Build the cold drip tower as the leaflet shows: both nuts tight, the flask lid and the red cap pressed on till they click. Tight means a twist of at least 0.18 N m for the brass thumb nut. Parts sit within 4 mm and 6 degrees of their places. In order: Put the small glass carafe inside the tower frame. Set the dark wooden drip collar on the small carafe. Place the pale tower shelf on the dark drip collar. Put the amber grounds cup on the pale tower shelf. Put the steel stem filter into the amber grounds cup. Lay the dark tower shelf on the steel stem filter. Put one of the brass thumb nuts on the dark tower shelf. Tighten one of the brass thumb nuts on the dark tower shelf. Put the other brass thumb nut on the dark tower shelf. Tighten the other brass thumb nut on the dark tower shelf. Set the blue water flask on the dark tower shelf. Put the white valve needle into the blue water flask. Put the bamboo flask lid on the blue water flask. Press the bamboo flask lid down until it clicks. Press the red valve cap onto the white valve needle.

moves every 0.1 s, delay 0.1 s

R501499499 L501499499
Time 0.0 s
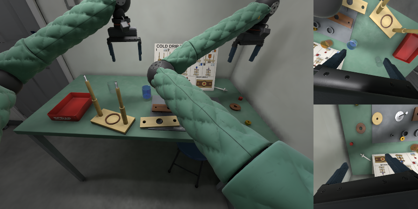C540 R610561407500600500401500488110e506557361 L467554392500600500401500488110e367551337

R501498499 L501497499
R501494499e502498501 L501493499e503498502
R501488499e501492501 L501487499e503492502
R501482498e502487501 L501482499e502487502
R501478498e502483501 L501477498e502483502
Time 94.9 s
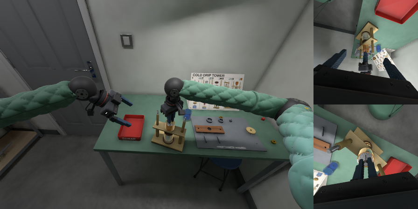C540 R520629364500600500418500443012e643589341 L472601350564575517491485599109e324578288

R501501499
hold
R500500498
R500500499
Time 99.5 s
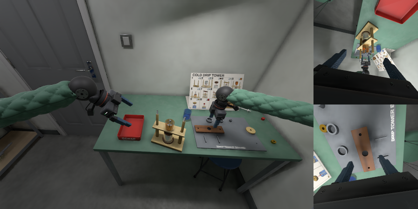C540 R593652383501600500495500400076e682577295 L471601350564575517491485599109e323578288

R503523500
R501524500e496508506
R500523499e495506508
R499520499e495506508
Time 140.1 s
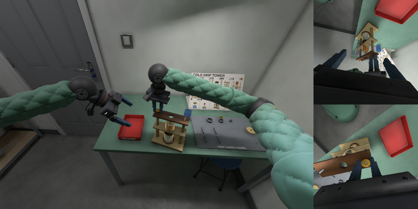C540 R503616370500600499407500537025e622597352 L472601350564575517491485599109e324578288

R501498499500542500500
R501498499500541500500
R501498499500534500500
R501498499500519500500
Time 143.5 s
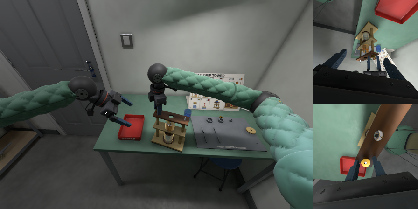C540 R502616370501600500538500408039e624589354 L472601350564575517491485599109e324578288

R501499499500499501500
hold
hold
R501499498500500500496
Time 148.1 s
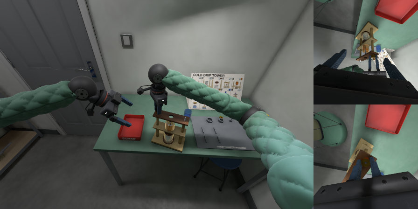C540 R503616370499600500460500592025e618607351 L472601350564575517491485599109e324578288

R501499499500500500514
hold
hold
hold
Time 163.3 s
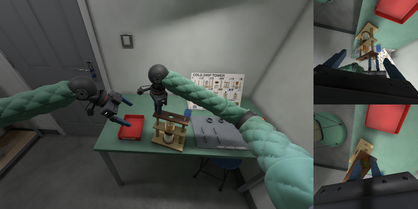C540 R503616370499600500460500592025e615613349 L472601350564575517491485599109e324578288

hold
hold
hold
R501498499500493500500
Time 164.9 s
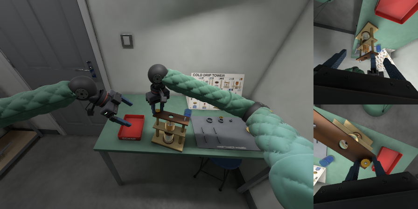C540 R503616370501600499418500443039e620602352 L472601350564575517491485599109e324578288

R501499499500452501500
R501498499500452500500
R501498499500451500500
R501499499500452500500
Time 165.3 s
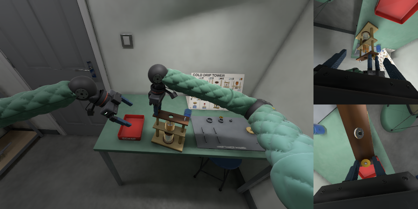C540 R502616370501600500465500406039e621598352 L472601350564575517491485599109e324578288

R501499499500451500500
R501498499500456500500
R501498499500473501500
R502499499500489501500
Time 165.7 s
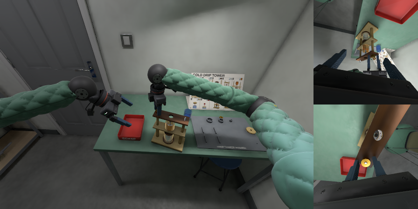C540 R502616370501600500537499407039e622595353 L472601350564575517491485599109e324578288

hold
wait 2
R501499498500501500496
hold
hold
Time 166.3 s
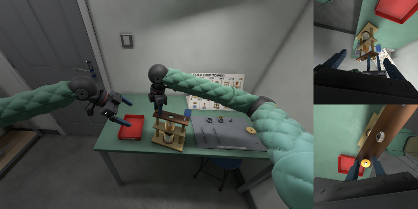C540 R502616370500600500540500408039e623595353 L472601350564575517491485599109e324578288

R501498499500500500496
hold
R501499499501500500496
R501499499
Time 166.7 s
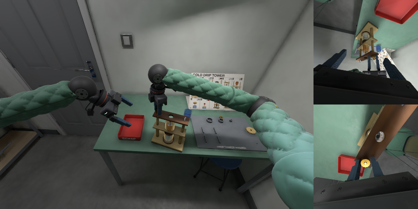C540 R502616369500600500539499408031e622595353 L472601350564575517491485599109e324578288

R501499499500500500496
hold
R501498499500500500496
hold
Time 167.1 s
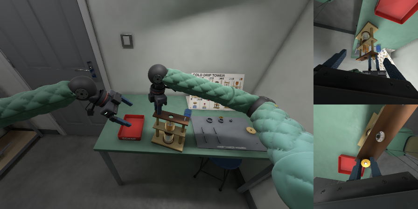C540 R502616369500600500539500408025e623595353 L472601350564575517491485599109e324578288

R501499499500500500496
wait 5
R501499499500504500500
R501499499500518500500
R501499499500532500500
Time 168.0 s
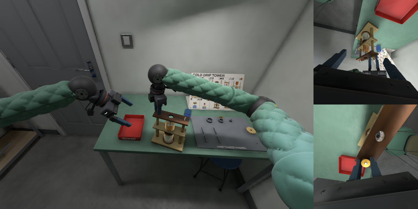C540 R502616370500600500535500406025e622595353 L472601350564575517491485599109e324578288

R501499499500540500500
R501499499500542500500
R501498499500542500500
R501498499500542500500
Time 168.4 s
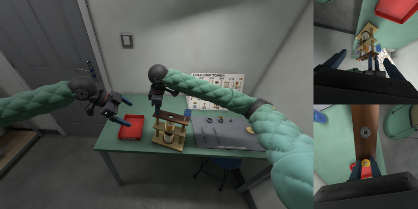C540 R502616370500600500479500402025e622598352 L472601350564575517491485599109e324578288

R501498499500541500500
R501498499500542500500
R501498499500542500500
R501498499500542500500
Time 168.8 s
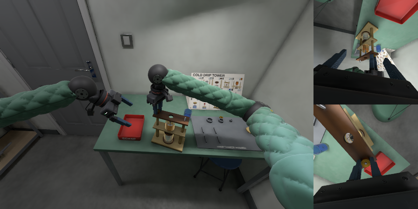C540 R503616370500600500428500431025e620601352 L472601350564575517491485599109e324578288

R501498499500541500500
R501498499500542500500
R501498499500542500500
R501498499500542500500
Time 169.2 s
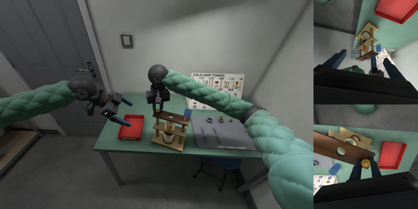C540 R503616370500600499401500483025e619605351 L472601350564575517491485599109e324578288

R501498499500542500500
R501498499500542501500
R501498499500542501500
R501498499500542500500
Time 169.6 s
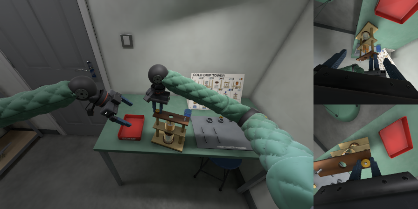C540 R503616370500600499406500534025e617610350 L472601350564575517491485599109e324578288

R501498499500543500500
R501498499500542500500
R501498499500538500500
R501498499500523500500
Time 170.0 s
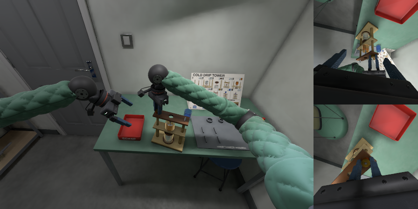C540 R503617370499600500448500585025e615614349 L472601350564575517491485599109e324578288

R501498499500510500500
hold
hold
R501499499500500500514
hold
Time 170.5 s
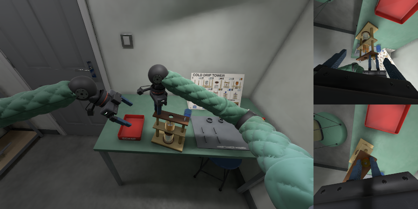C540 R503617370499600500461500592025e615614349 L472601350564575517491485599109e324578288

hold
hold
hold
hold
R501498499500496500500
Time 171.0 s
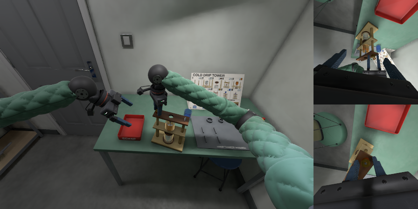C540 R503617370499600500461500592039e615614349 L472601350564575517491485599109e324578288

R501498499500479500500
R501499499500462500500
R502499499500453500500
R502499499500452501500
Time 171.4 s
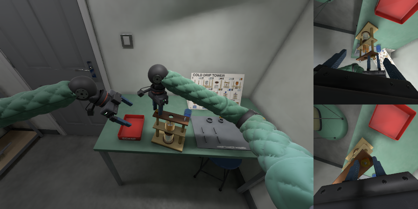C540 R503617370500600499437500578039e616611350 L472601350564575517491485599109e324578288

R501498499500452501500
R501499498500452500500
R501498499500451500500
R501498499500451500500
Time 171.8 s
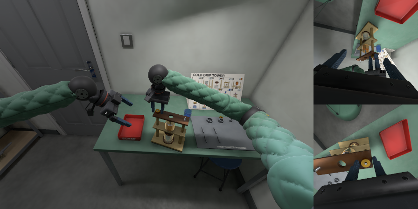C540 R503617370500600499402500521039e618607351 L472601350564575517491485599109e324578288

R501499499500453500500
R501499499500452500500
R501498499500451500500
R501498499500451501500
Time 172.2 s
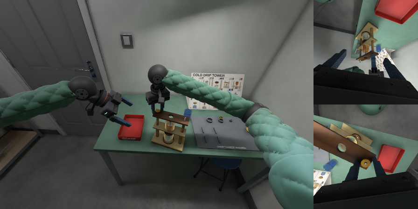C540 R503617370501600499411500454039e620602352 L472601350564575517491485599109e324578288

R501499499500452501500
R502499499500452500500
R501498499500451500500
R501498499500453500500
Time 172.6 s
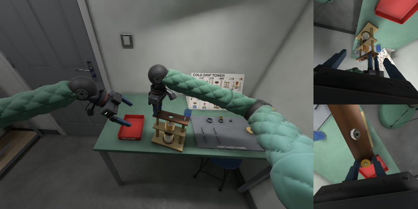C540 R502617370500600499454500411039e621599352 L472601350564575517491485599109e324578288

R501499499500452500500
R501499499500453500500
R501498499500469501500
hold
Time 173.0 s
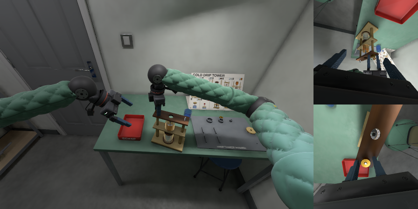C540 R502617370501600500521500402039e622595353 L472601350564575517491485599109e324578288

R501499499500498500500
hold
R501499499
hold
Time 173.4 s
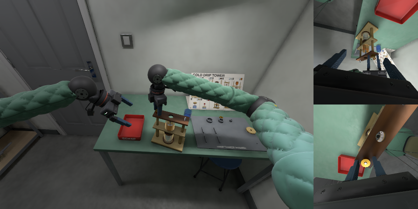C540 R502617370501600500539499408039e622595353 L472601350564575517491485599109e324578288

hold
R501499499501500500496
hold
hold
R501498499500500500496
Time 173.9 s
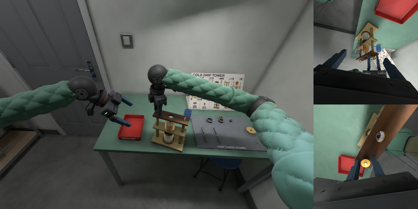C540 R502617370501600500539500408035e622595353 L472601350564575517491485599109e324578288

hold
R501498499500500500496
hold
R501499499500500501496
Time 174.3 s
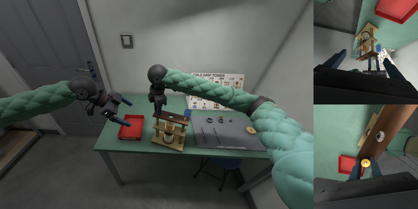C540 R502617370501600500539500408027e622595353 L472601350564575517491485599109e324578288

hold
R502499499500500500496
hold
R501499499500500500496
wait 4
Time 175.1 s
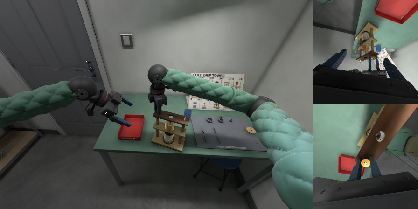C540 R502616370500600500539500408025e622595353 L472601350564575517491485599109e324578288

hold
R501499499500508500500
R501499499500523500500
R501499499500536500500
R501499499500541500500
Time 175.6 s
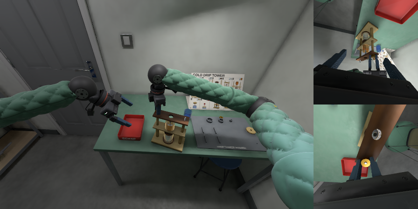C540 R502616370501600500519500402025e622595353 L472601350564575517491485599109e324578288

R501499499500542500500
R501499499500541500500
R501498499500542500500
R501498499500542500500
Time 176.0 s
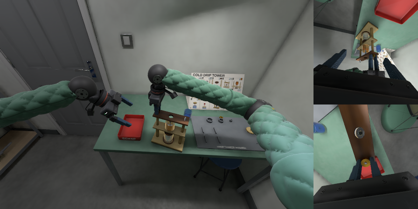C540 R502617370501600500461500408025e621599352 L472601350564575517491485599109e324578288

R501498499500542500500
R501498499500542500500
R501498499500541500500
R501498499500542500500
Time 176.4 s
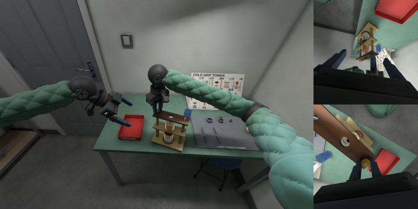C540 R502617370501600500415500447025e620602351 L472601350564575517491485599109e324578288

R501498499500541500500
R501498499500541500500
R501498499500542501500
R501498499500542501500
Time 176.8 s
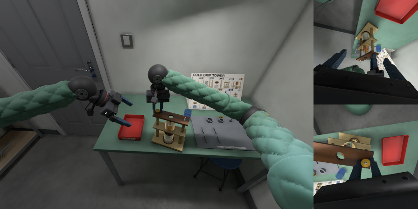C540 R503617370500600499400500503025e618607351 L472601350564575517491485599109e324578288

R501498499500542500500
R501498499500542500500
R501498499500542500500
R502498499500542500500
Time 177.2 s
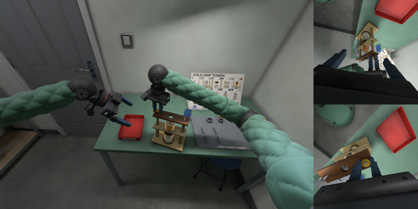C540 R503617370500600499419500559025e616611350 L472601350564575517491485599109e324578288

R502498499500542500500
R502499499500535500500
R501499499500519500500
hold
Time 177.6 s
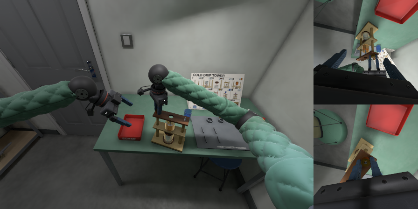C540 R503617370499600499459500591026e615614349 L472601350564575517491485599109e324578288

hold
R501499499500500500514
R501499499500500500513
hold
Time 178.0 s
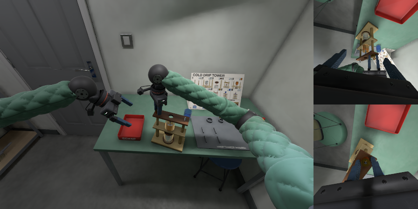C540 R503617370500600499460500592039e615614349 L472601350564575517491485599109e324578288

hold
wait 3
R501498499500491500500
R501498499500473500500
R501499499500458500500
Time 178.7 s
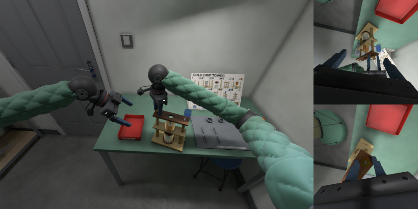C540 R503616370500600499452500588038e615613349 L472601350564575517491485599109e324578288

R501499498500452500500
R501498498500460501500
R501498499500478501500
hold
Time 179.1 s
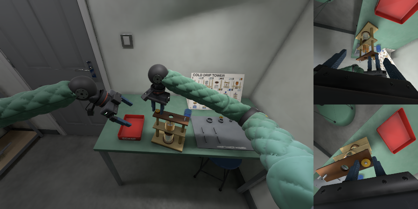C540 R503616370500600499412500547038e617609350 L472601350564575517491485599109e324578288

R501499499500499500500
hold
hold
R501499499500500500462
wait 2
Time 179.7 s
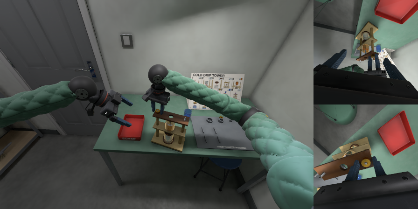C540 R503617370500600499410500545038e617608350 L472601350564575517491485599109e324578288

R501498499
hold
hold
hold
R501498499
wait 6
R501498499500503500500
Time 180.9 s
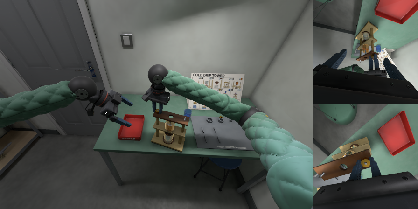C540 R503617370500600499410500545025e617608350 L472601350564575517491485599109e324578288

R501498499500507500500
R501498499500510500500
R501498499500510500500
R501499499500498500500
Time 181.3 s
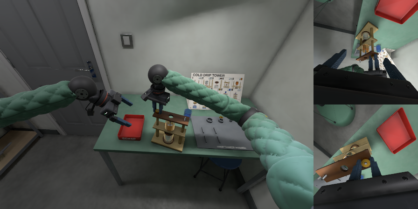C540 R503617370500600499415500552025e617609350 L472601350564575517491485599109e324578288

hold
hold
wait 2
R501499499500500500515
R501499499500500500514
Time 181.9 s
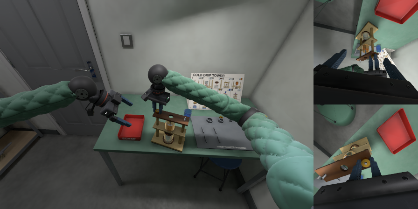C540 R503617370500600499413500549025e617609350 L472601350564575517491485599109e324578288

hold
hold
hold
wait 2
R501494499e501493503
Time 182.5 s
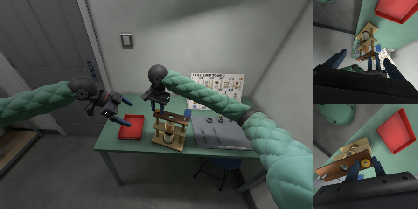C540 R503617370500600499413501549039e617609350 L472601350564575517491485599109e324578288

R501488499e503484506
R502480499e505475508
R503475499e509466509
R512474504500499500500e519455506
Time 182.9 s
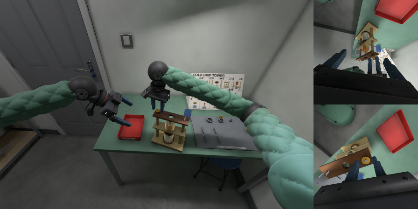C540 R503612370500600499413501549039e618603352 L472601350564575517491485599109e324578288

R524478509e531450499
R536488514500498501500e542449489
R543498517500498501503e545454482
R546504519500498500500e542470478
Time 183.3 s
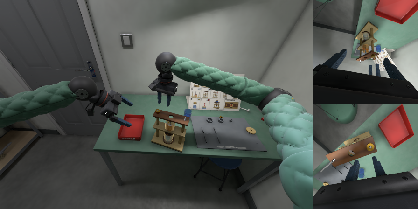C540 R514605374500600499412500547039e630583352 L472601350564575517491485599109e324578288

R545506519500498500500e535490477
R544506520500498500500e531499477
R545507520500497500500e530501476
R545507518
